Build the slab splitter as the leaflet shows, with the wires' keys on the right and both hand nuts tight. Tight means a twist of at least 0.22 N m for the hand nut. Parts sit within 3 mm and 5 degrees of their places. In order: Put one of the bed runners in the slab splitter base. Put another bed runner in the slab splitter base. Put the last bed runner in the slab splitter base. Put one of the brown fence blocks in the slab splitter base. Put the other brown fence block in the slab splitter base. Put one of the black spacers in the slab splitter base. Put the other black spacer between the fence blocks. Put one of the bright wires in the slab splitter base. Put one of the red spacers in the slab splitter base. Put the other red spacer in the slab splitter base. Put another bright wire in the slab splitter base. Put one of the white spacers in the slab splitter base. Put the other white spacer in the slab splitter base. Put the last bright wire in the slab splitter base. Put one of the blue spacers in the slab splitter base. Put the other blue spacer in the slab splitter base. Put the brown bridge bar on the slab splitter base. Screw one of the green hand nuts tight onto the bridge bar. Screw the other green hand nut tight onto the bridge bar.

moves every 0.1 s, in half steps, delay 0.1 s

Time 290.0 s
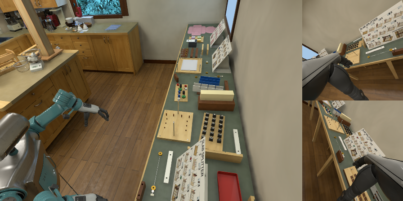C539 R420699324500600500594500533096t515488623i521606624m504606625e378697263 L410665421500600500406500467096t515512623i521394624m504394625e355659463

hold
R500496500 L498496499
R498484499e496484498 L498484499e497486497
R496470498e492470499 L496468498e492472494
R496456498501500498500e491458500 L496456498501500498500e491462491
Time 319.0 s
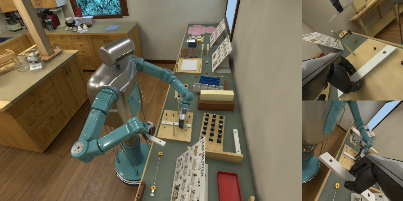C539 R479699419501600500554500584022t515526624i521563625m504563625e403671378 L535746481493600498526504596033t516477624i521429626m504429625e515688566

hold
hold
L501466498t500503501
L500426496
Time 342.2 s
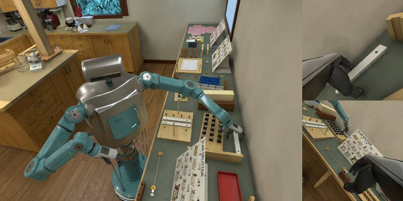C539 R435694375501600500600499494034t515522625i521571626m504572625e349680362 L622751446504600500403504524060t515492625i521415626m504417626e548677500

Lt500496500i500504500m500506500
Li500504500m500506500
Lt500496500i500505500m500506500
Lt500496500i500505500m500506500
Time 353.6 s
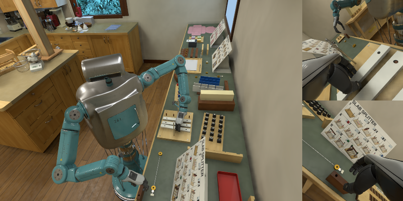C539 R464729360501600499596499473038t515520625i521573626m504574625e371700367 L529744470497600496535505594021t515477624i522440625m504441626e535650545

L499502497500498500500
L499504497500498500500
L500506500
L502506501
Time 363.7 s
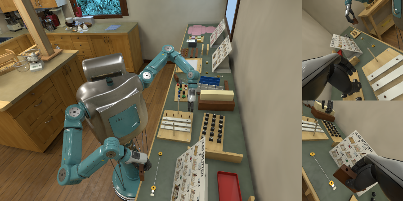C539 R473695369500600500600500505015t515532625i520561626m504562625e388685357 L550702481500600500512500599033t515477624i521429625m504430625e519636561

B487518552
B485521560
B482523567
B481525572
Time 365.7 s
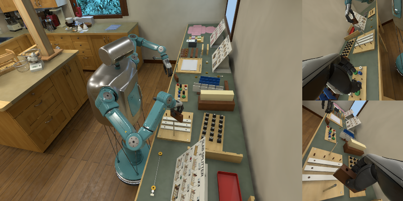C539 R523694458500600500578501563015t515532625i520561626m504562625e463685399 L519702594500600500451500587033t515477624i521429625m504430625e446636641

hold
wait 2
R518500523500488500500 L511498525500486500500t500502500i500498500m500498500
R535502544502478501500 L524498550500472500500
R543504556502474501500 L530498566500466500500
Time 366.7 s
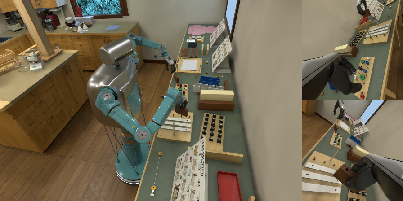C539 R534696472499600500562500579015t515532625i520561626m504562625e474684411 L526702609500600499429500570036t515479624i521428625m504428625e443634640

R530524560503474499500 L531504564503466499500
R527530558503474499500 L529508563502466501500
R524534554503474499500 L530510561500466500500
R522538554501474498500 L530512561500466500500
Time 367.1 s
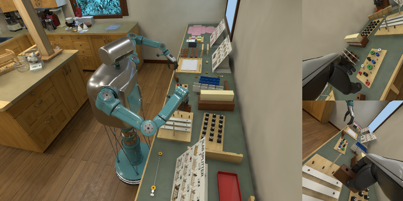C539 R540702484499600502545499589015t515532625i520561626m504562625e481684422 L532703623500600500413500550036t515479624i521427625m504428625e445633640

R518544554500474500500 L527514562501466498500
R515550550500480500500 L523522561503466499500
R512554542501488498500 L523530556500466500500
R507560534 L524538550500466500500
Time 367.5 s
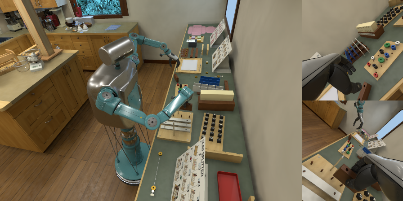C539 R544711496498600502528499596015t515532625i520561626m504562625e485684433 L538706636500600500404500527036t515479624i521427625m504428625e448633640

R506564527 L521544547503466499500
R503568517 L517554536503466499500
R500562509 L514560528500466500500
R498540504 L508564517500466500500
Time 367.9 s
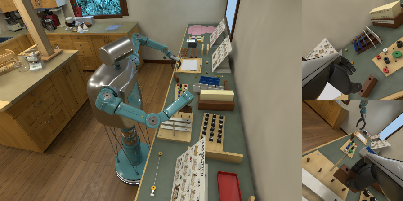C539 R545725502499600502526498597015t515532625i520561626m504562625e484688439 L542716646500600500400500502036t515479624i521427625m504428625e455634640

R499514502 L504562511503468499500
L501542503501480498500
L500516500
L499502502500498500500
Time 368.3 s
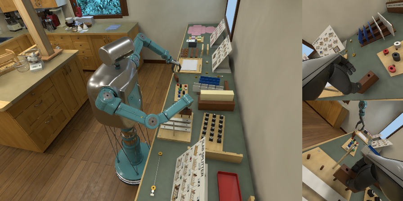C539 R545730502499600502526498597015t515532625i520561626m504562625e483690440 L543728648500600500402500481036t515479624i521427625m504428625e463636639

hold
hold
Rt501518494i500486495
hold
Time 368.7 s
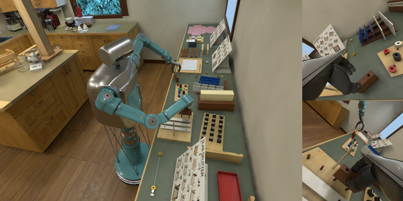C539 R545730502499600502526498596015t515532625i520561626m504562625e483690440 L543728648500600500402500480036t515479624i521427625m504428625e463636640

L500498500
hold
hold
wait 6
R501504498500502500500
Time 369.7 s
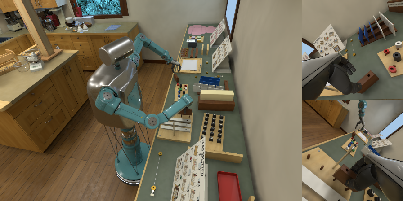C539 R545730502499600502526498596015t514532625i521561626m504562625e483690440 L543728648500600500402500480036t515479624i521427625m504428625e463636640

R501508498501504498500
R502510496501506498500t503518494i499487495
R502508496501506498500
hold
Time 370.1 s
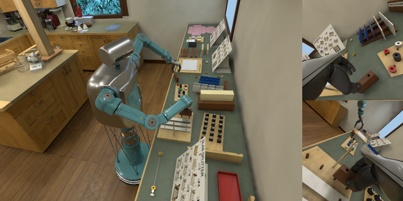C539 R546731501500600503529497596015t514532625i521560626m504562625e482692439 L543728648500600500402500480036t515479624i521427625m504428625e463636640

R500502500500502500500
hold
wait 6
R500502500
R502504501500498500500
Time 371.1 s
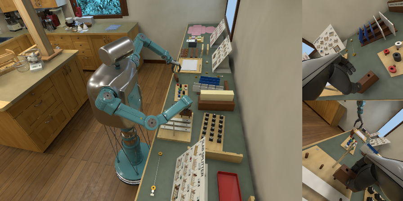C539 R546732501500600503531497595015t514532625i521561626m504562625e481692439 L543728648500600500402500480036t515479624i521427625m504428625e463636640

R502506501
R500506500
R498508499
R500508500
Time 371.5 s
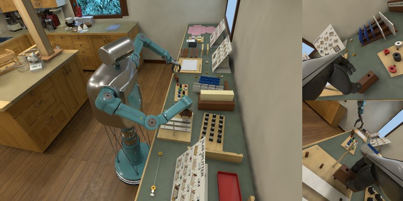C539 R546733502500600503530497595015t514532625i521561626m504562625e481692439 L543728648500600500402500480036t515479624i521427625m504428625e463636640

R502508501
R500508500
hold
R500502500
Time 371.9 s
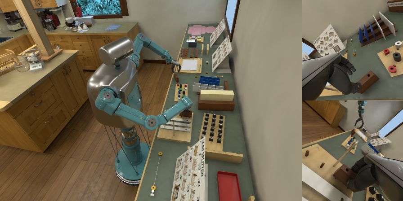C539 R546735502500600503530497595015t514532625i521561626m504562625e481693440 L543728648500600500402500480036t515479624i521427625m504428625e463636640

hold
hold
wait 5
R500506500
R500512500t504518494
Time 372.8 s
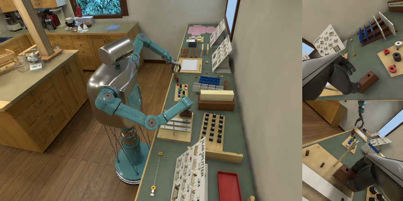C539 R546735502500600503530497595015t514532625i521561626m504562625e481693440 L543728648500600500402500480036t515479624i521427625m504428625e463636640

R500514500
R500514500
R500514500
R500512500
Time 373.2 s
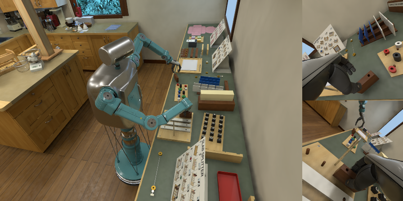C539 R546738502500600503530497595015t515532625i521561626m504562625e481694440 L543728648500600500402500480036t515479624i521427625m504428625e463636640

R500508500
hold
L501500498
hold
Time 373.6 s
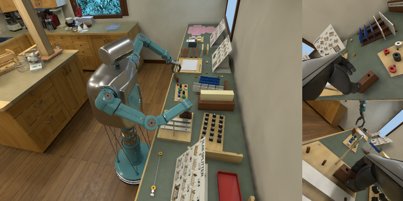C539 R546739502500600503530497595015t515532625i521561626m504562625e480694441 L543728648500600500402500480036t515479624i521427625m504428625e463636640

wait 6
Rt502515496i500490497
Rt501506499i500496499m500498500
Rt500499500i500501500m500501500
Rt500499500
Rt500498500i500502500m500502500
Rt500498500i500502500m500503500
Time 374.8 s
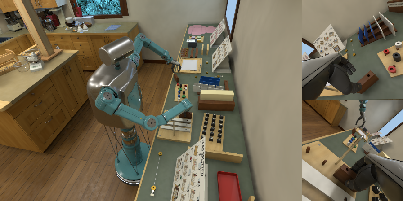C539 R546740502500600503530497595018t515530625i521562626m504563625e480694441 L543728648500600500402500480036t515479624i521427625m504428625e463636640

Rt500495500i500506500m500505500
Rt500494500i500508500m500507500
Ri500506500m500504500
Rm500502500
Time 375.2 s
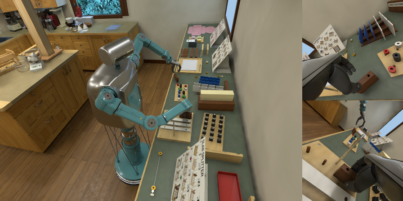C539 R546740502500600503530497595030t515524625i521569626m504569625e480694441 L543728648500600500402500480036t515479624i521427625m504428625e463636640

hold
hold
R500496500 L500502500
R499464497 L500512500
R498426495 L502524501
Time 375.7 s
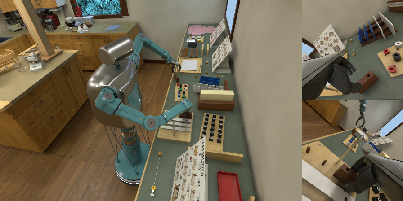C539 R546739502500600503530497595032t515523625i521571626m504570625e480694441 L543728648500600500402500480036t515479624i521427625m504428625e463636640

R494408489 L504530502
R490408483 L504534500
R483412475 L504532502
R478416466 L503532499
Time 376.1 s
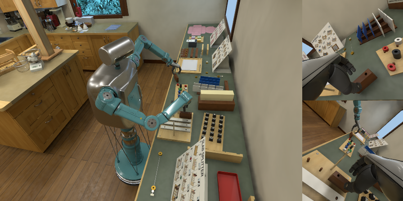C539 R544720499500600503530497595032t515523625i521571626m504570625e482690436 L544735648500600500402500480036t515479624i521427625m504428625e465640640

R472424455e498476451 L502530501
R467432446 L502530501
R462440437500502500500 L503530499500502500500
R459448429500506500500 L501528498
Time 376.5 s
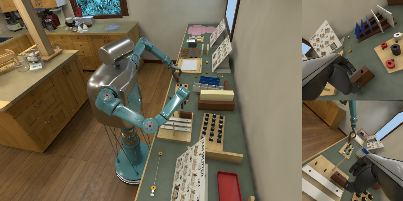C539 R538704489501600503530497595032t515523625i521571626m504570625e482685426 L544741648500600500402500480036t515479624i521427625m504428625e466645640

R455460423499508502500 L500520500
R454468422498510504500
R453474420499510502500 L500500500
R453478418499510502500
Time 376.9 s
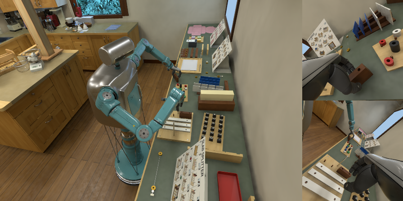C539 R528695473501600502536498593032t515523625i521571626m504570625e475684412 L545745648500600500402500481036t515479624i521427625m504428625e468648640

R452486415499510502500
R454488416499510502500
R454494416499510502500
R456500417499512502500
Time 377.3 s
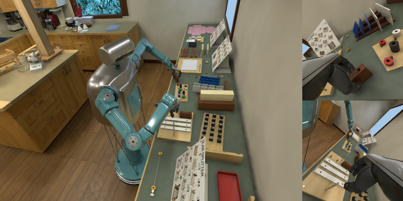C539 R518692455501600502543498590032t515523625i521571626m504570625e464684399 L545744648500600500402500481036t515479624i521427625m504428625e468648640

R455504419499512502500
R454504421499510502500
R453508420497510501500
R452512417497510501500
